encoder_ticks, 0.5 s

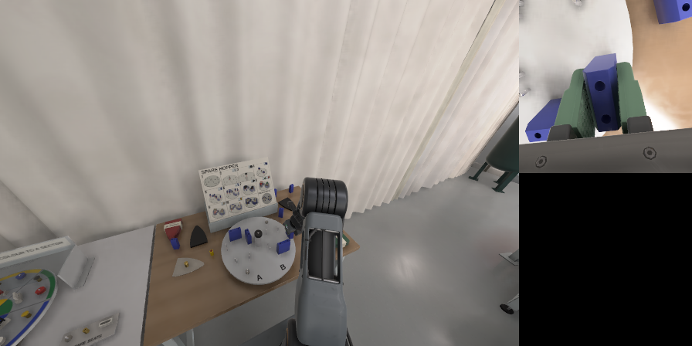R joints 33 42 107 50 17 -79, 504 -241 927, 40 0 -91, -1 -100 0, 22. Torso joints 594. Base. Camera 22 132 1643, 78 -33 -54, -39 -92 0
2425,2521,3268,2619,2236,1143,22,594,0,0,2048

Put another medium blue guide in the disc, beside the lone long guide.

2426,2532,3267,2651,2232,1109,12,594,0,0,2048
